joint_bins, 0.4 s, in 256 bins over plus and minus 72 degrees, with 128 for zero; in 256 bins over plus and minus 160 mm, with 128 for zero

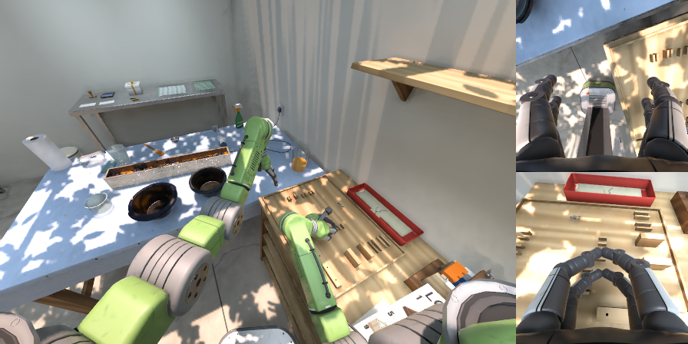R joints -13 -35 59 84 91 115 -62, 457 -311 94, 30 -72 -62, -90 -42 5, 0, tips 19 -6 147, 18 6 147, -18 7 146, -18 -6 146. L joints -23 67 -12 63 109 161 -138, 635 -37 188, 0 0 -100, 0 -100 0, 126, tips 18 74 147, 18 -74 147, -18 -74 147, -18 74 147. Torso joints 731. Base. Camera 116 -6 733, 73 -4 -68, -6 -100 0

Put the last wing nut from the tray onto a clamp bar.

156 150 135 109 159 134 96 1 128 128 128 128 128 128 128 128 128 128 128 128 128 128 128 128 128 128 128 255 128 128 128 128 128 128 128 128 128 128 128 128 128 128 128 128
